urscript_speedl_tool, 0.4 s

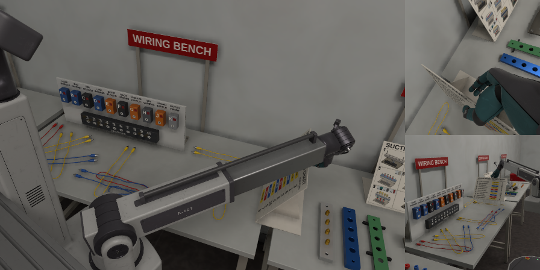R 501 778 996, -53 55 64, 73 69 1, 33, tips 15 24 122, 21 72 123, 4 71 123, -12 72 119, -28 74 107. Base. Camera 1047, 4 58 81, 100 -6 0

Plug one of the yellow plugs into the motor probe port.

speedl(in_tool([0.038, -0.124, -0.010, 0.00, 0.00, 0.00]), a=5)
rq_move(164)
set_thumb([0.000, 0.000, 0.000])
set_index([0.000, 0.000, 0.000])
set_middle([0.000, 0.000, 0.000])
set_ring([0.000, 0.000, 0.000])
set_little([0.000, 0.000, 0.000])
set_base([0.000, 0.000, 0.000])
